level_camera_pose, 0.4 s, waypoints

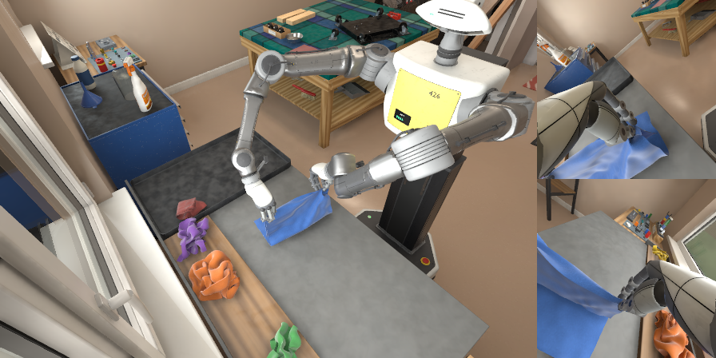R -66 913 707, 1 100 0, 52 0 -85, 2, tips 18 45 135, 26 61 137, 6 66 135, -11 55 132. L 148 912 833, -1 100 0, 53 1 -85, 0, tips 16 -38 134, 27 -52 135, 6 -53 137, -12 -52 131. Base. Camera 1061, -5 72 70, 100 7 0
R483728427501600500552500415002t500500500i500500500m500500500r500500500 L537728458499600500553501415000t500500500i500500500m500500500r500500500 B500500500

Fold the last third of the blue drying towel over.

R485721424501600500552500415000t503525489i497484494m500493497 L539721456499600500553501415000t502479493i494512495m500508495
